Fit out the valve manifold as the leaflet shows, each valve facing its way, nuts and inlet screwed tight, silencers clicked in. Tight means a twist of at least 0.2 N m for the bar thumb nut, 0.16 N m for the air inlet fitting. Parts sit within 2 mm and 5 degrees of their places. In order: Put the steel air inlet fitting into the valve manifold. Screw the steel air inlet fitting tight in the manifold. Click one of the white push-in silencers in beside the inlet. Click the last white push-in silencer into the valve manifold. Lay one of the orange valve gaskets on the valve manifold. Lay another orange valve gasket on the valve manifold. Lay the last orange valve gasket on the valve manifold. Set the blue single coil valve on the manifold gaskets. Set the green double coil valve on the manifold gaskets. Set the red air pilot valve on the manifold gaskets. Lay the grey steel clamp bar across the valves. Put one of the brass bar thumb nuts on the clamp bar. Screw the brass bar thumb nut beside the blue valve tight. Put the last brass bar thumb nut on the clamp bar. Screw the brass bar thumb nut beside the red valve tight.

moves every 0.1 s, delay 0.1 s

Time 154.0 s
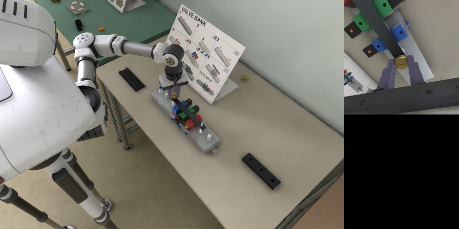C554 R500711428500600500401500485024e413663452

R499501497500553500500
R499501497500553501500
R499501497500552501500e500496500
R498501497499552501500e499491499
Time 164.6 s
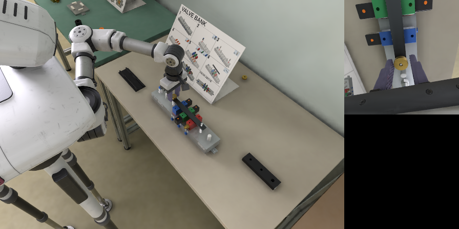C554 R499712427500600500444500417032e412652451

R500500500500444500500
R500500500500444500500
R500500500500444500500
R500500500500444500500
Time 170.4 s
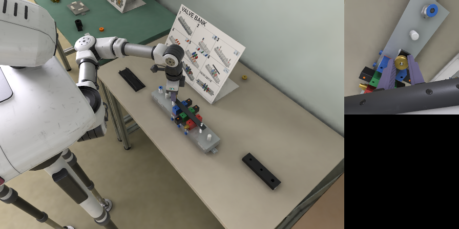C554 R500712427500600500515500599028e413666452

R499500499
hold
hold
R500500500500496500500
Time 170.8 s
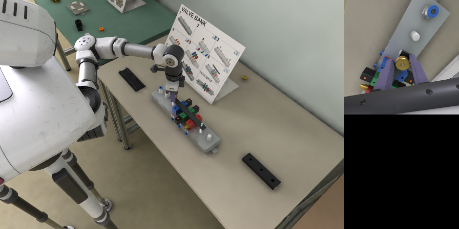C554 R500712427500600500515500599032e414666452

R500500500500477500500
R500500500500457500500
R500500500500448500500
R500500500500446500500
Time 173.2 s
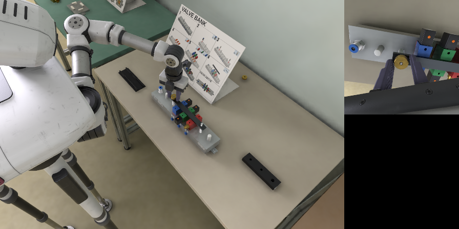C554 R499712427500600500595500470032e412639447

R500500500500446500500
R500500500500449500500e501493498
R500500500500468500500
R500500500500488500500
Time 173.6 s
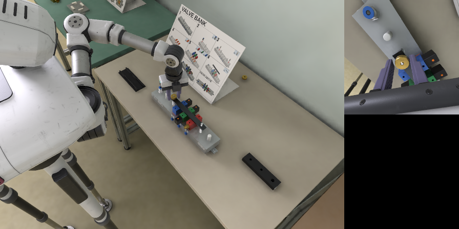C554 R500712427500600500593500536032e412638447

hold
R500500500500500500468
hold
hold
hold
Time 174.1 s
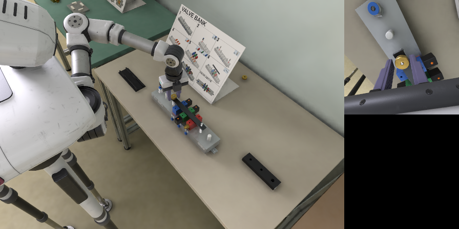C554 R500712427500600500593500537026e412638447

hold
hold
R499500500500504500500
R499500500500523500500
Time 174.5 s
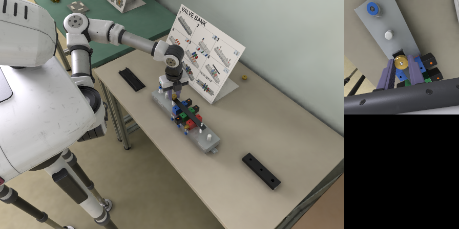C554 R500712427500600500593500536025e412638447

R499500500500543500500
R499500500500552500500
R499500500500554500500
R499500500500555500500
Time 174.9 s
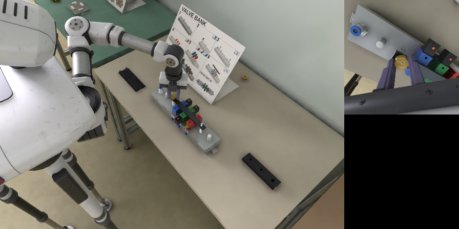C554 R500712427500600500594500467025e412644449

R500500500500555500500
R500500500500554500500
R500500500501554500500
R500500500501555500500
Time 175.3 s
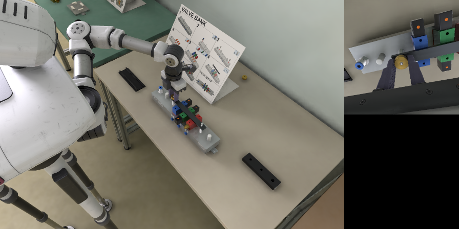C554 R499712427500600500542500409025e412649450

R500500499500555500500e501515503
R500500499500555500500
R500500499500555500500
R500500499500554500500
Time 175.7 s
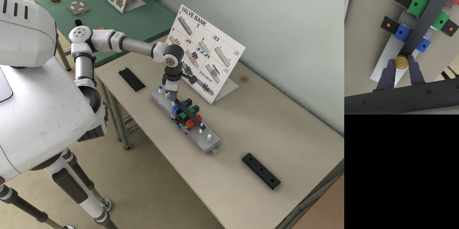C554 R499712428500600500463500407025e412655451

R500500498500554500500
R500500498500555500500
R500500498500555500500
R500500498500555500500
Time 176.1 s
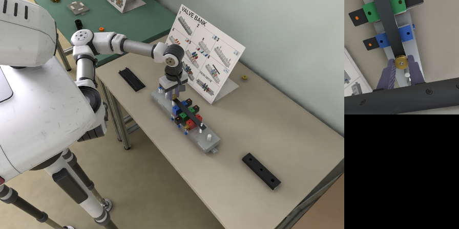C554 R500712428500600500404500471025e412659452

R499500498500555500500
R499500498500555500500
R499500497500555500500
R499500497500555500500
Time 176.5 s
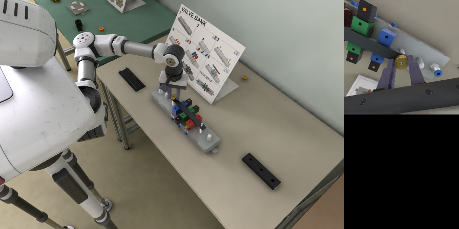C554 R500712428500600500408500540025e413663452

R499500498500555500500
R498500498499555500500
R498500498500554501500
R498500498500554501500e501510501
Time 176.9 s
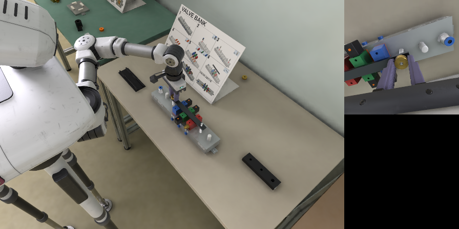C554 R500712428501600500465500594025e413666452

R498500498500551501500
R498500498500533501500
hold
R498500499500502501500
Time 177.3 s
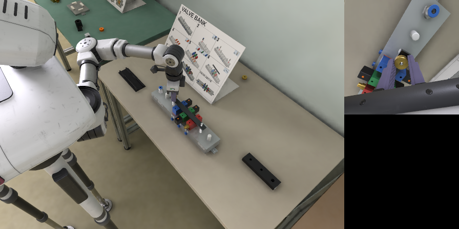C554 R500712427501600500513500599024e414668453

hold
hold
R498500499500500501515
R498500499500500501507
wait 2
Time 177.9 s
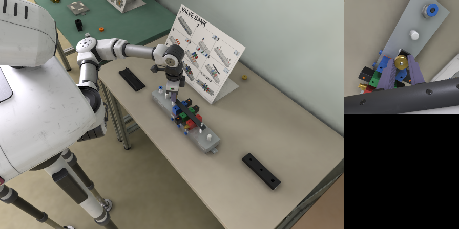C554 R500712427500600500514500599027e414668453

R499500500500495500500
R500500500500477500500
R500500500500457500500
R500500500500447500500
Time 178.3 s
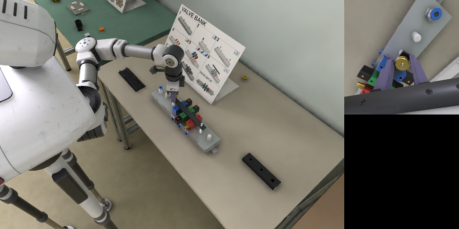C554 R500712427500600500492500600031e414667452

R500500500499446500500
R500500500499446500500
R500500500500445500500e498496500
R500500500500445500500
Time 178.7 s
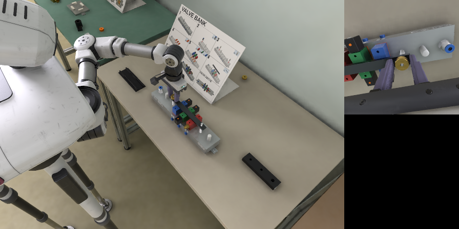C554 R500712427500600500423500563031e413664452

R500500500500446500500
R500500500500446500500
R500500500500445500500
R500500500499445500500
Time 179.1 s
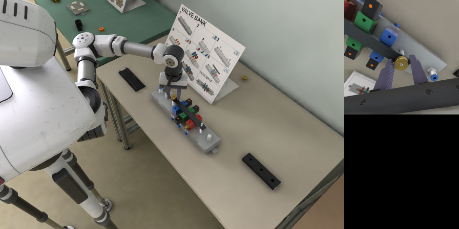C554 R500712427500600500401500488031e413660452

R500500500499445500500
R500500500500445500500
R500500500500446500500
R500500500500446500500e498493499
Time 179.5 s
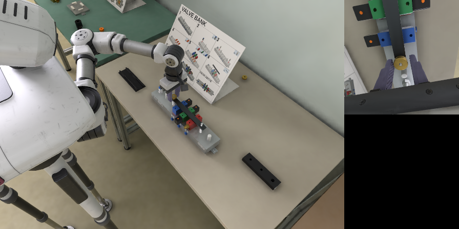C554 R500712427500600500440500420031e412656451

R500500500500445500500
R500500500500445500500
R500499500500446500500
R500500500500446500500
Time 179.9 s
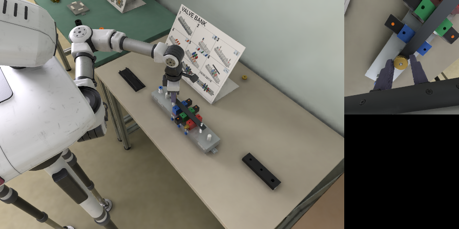C554 R499712427500600500516500401031e412651451

R500500500500445500500
R500500500500445500500e499490498
R500500500500446500500
R500500500500446500500
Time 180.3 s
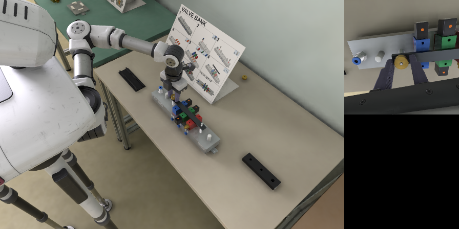C554 R499712427500600500582500443031e412646449

R500500500500445500500
R500500500500445500500
R500500500500449500500
R500499500500468500500
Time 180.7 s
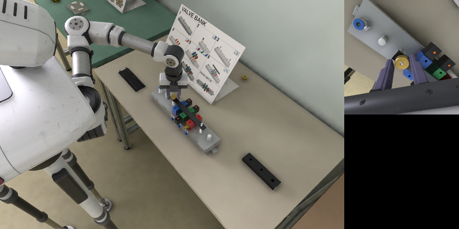C554 R499712427500600500598500520031e412639447

R500500500500488500500
R500500500
R500500500500500500468
hold
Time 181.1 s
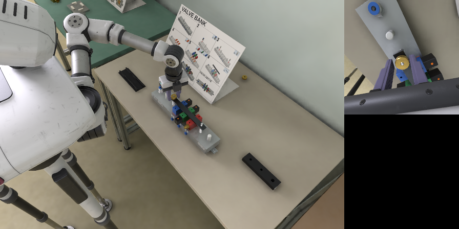C554 R499712427500600500592500538031e412638447

hold
hold
hold
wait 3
R499500499500522500500
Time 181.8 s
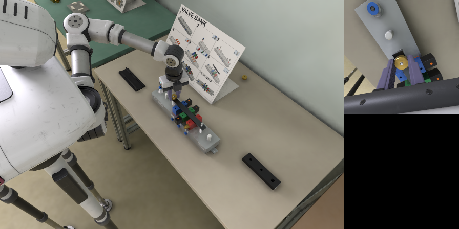C554 R500712427500600500592500538024e412638447

R499500499500543500500e498517505
R499500499500552500500
R499500500500553500500
R499500500500553500500
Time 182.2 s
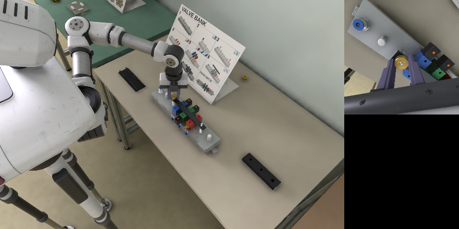C554 R500712427500600500598500481024e412645449

R499500500500553500500
R500500499500552500500
R500500499500552500500
R500500499500552500500
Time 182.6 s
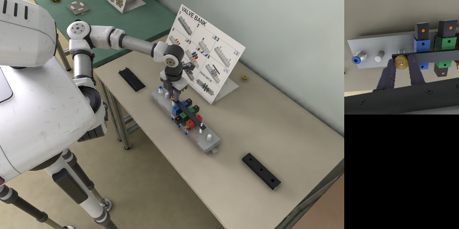C554 R500712427500600499557499418024e412650450

R500500499501553500500
R500500499501553500500
R500500499500552500500
R500500499500552500500
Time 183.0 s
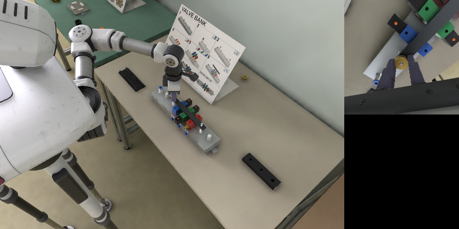C554 R500712428500600500483500401024e412654451

R500500499500552500500
R500500498500553500500
R500500498500553500500e501513502
R500500498500552500500
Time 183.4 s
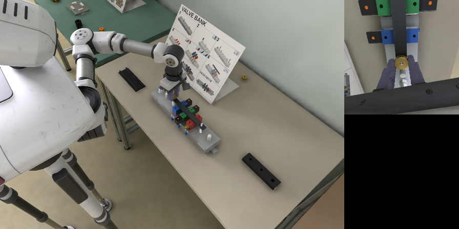C554 R500712428500600500419500441024e412659452

R499500498500552500500
R499500498500553500500
R499500498500553500500
R499500498500552500500
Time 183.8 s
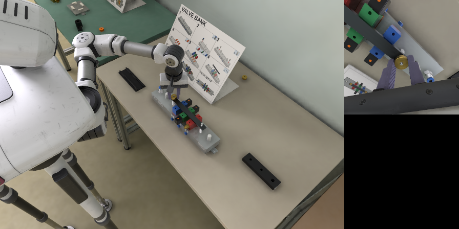C554 R500712428500600500403500523024e413662452

R499500498500552500500
R499500498500553501500
R498500498500550501500
R498500498500532501500
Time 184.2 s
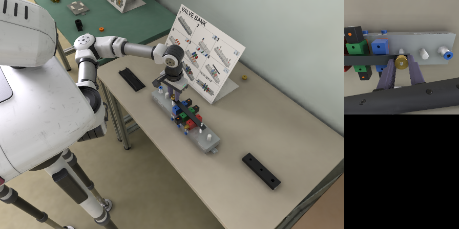C554 R500712428501600500437500578024e413665452

hold
hold
hold
R500500499499514500500
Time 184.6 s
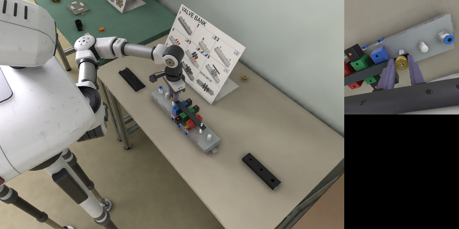C554 R500712427500600500453500588025e413666452

R500500499499525500500
R500500500500520500500
hold
hold
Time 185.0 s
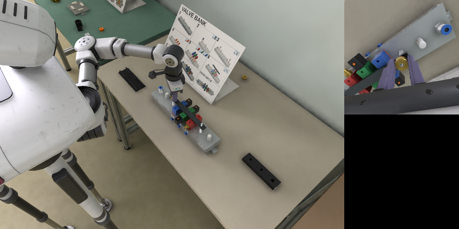C554 R499712427500600500476500597024e413666452

hold
R500500499500514500500
R500500499500525500500
R501500499500520500500
